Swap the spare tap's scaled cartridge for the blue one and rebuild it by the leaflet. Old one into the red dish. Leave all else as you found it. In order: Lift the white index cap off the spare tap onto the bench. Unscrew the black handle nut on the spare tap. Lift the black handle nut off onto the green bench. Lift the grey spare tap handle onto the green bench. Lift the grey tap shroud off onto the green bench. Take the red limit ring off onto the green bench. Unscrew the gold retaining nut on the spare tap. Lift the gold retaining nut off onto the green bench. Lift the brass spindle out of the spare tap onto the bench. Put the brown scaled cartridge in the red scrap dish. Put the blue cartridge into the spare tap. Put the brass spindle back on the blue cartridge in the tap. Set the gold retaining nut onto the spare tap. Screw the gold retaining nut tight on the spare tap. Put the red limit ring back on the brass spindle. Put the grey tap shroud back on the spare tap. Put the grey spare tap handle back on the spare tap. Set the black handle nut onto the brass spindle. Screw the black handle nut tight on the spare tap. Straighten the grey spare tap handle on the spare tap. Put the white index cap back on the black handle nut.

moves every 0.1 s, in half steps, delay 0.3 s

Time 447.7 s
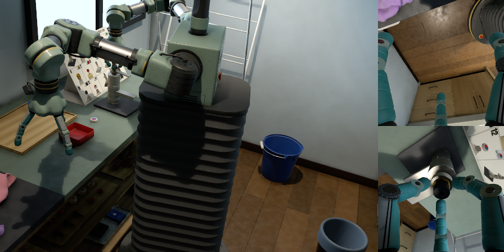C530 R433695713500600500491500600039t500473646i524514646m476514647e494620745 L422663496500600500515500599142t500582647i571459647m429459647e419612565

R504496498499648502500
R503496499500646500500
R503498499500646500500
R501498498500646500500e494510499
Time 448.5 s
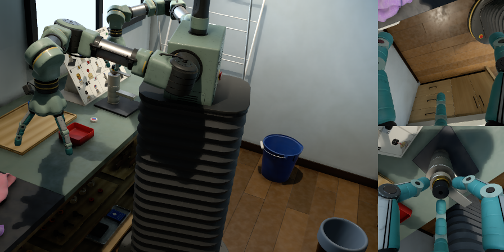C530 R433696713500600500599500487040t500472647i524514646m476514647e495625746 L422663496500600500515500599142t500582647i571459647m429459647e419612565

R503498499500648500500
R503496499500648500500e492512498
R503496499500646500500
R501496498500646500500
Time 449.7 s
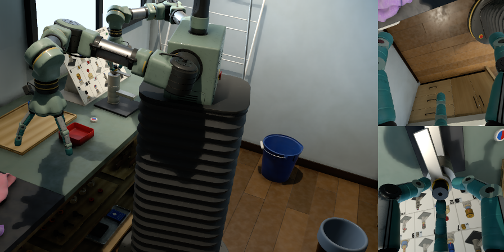C530 R433696713500600500407500465038t500474647i524513646m477513647e496633746 L422663496500600500515500599142t500582647i571459647m429459647e419612565

Rt500505500i496498500m505497500
Rt500501500i496498501m501499500
Ri496498500
R502502497500496500500t500506497i495497497m508495496
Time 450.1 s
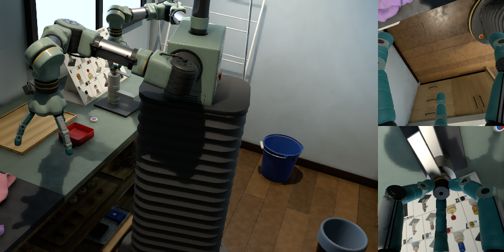C530 R433695713500600500402500478025t500481647i519511646m483511647e496633746 L422663496500600500515500599142t500582647i571459647m429459647e419612565

R501508498500488500500t500516493i484491491m520488489
R501510498500458500500t500520490i479488486m525485484
R503508499500416500500t500520490i479488486m525485484
R502506497500378500500t500521488i477486484m527484481
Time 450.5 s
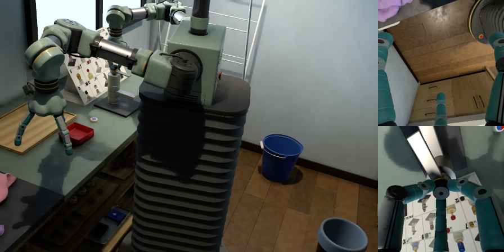C530 R433696713500600500403500477022t500482646i516509646m484510647e496633746 L422663496500600500515500599142t500582647i571459647m429459647e419612565

R501506498500360500500t500523487i475484482m531483479
R501506498500354500500t500524486i474483481m532483477e492484498 Le500502500
R504506498501352498500
R504504498501352498500i475482481
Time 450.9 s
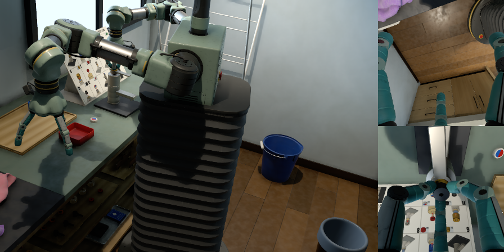C530 R433696713500600500420500441019t500484646i514510645m484508646e496632746 L422663496500600500515500599142t500582647i571459647m429459647e419612565

R504504498501352498500
R504500498500354500500
R504494498500352500500
R504488498500352500500e493478496
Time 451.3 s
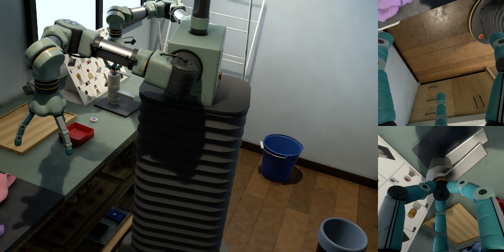C530 R433696713500600501506501400019t500484646i515510645m484509646e495629746 L422663496500600500515500599142t500582647i571459647m429459647e419613565

R504486498501352498500
R502484497500354500500
R502484497500354500500
R502486497500354500500
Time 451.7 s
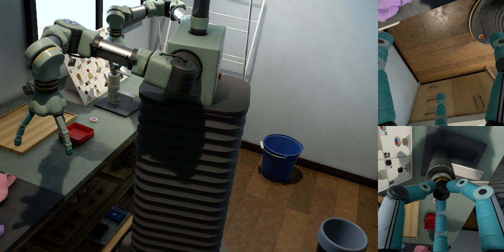C530 R433696713500600500582500442019t500484646i515509645m484509646e495627746 L422663496500600500515500599142t500582647i571459647m429459647e419613565

R502486497500356500500
R502486497500356500500e491478495
R502486497499356502500e491480495
R504486498501354503500e494476494
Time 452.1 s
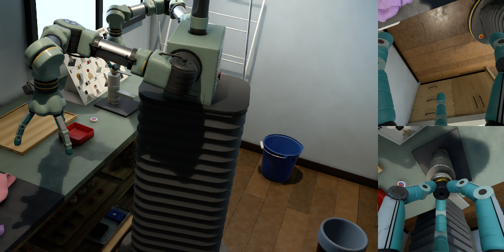C530 R433696713500600500596500527019t500484646i515509645m484509646e495624746 L421663496500600500515500599142t500582647i571459647m429459647e419612565

R502488497501354503500e491484495
R502488497502354501500m532484477e490486494
R501486498500354500500e490484494
R504496500501354498500e488486493
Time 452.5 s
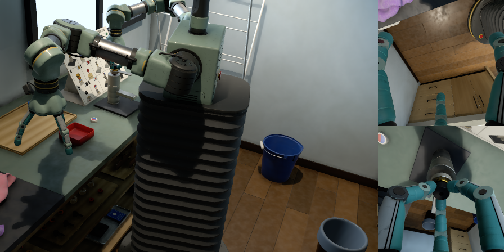C530 R433695713500600500541500591019t500483646i515509645m484509646e495621746 L422663496500600500515500599142t500582647i571459647m429459647e419612564

R504502500501354498500
R503500499500354500500
R501500498500354500500
R504498498500382500500
